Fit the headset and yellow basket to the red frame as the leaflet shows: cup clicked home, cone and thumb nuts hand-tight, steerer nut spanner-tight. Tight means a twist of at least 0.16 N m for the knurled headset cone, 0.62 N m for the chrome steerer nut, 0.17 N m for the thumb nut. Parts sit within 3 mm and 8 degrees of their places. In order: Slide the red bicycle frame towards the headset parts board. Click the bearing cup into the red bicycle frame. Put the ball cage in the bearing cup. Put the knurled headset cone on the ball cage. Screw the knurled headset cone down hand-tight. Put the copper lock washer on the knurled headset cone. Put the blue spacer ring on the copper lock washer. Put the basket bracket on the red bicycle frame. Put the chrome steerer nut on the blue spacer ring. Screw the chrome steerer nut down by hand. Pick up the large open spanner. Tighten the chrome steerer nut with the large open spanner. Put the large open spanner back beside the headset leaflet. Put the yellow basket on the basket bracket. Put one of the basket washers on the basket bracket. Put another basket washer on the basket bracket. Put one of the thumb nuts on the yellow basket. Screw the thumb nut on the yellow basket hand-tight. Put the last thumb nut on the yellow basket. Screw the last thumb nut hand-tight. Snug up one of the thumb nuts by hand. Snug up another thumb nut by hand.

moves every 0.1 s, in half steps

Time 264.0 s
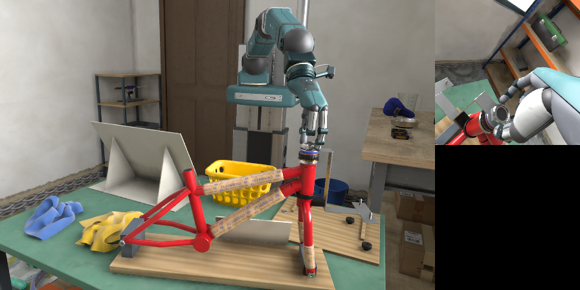C515 R548539419500600500503500400020t504521624i527569626m506544570e541467534

Rt488510500i510491500
Rt499512500i501489499
Rt509514499i494486497
Rt512514498i492486495
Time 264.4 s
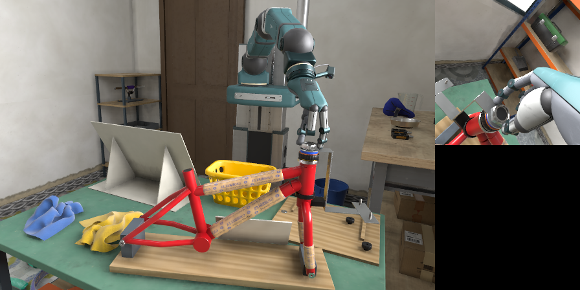C515 R548539419500600500503500400005t498531624i532559625m506544570e541467534

Rt513508499i493490496
Ri493490496
Rt514508499i492491496
Rt514509498i492491496
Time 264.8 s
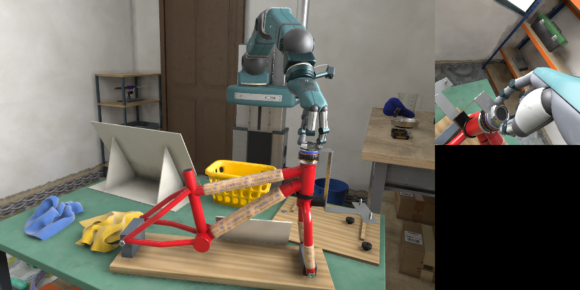C515 R548539419500600500503500400009t502528624i529561625m506544570e541467534

Rt514510497i491490495
Rt514512496i491489495
Rt514513496i492488495
Rt512514496i494487496
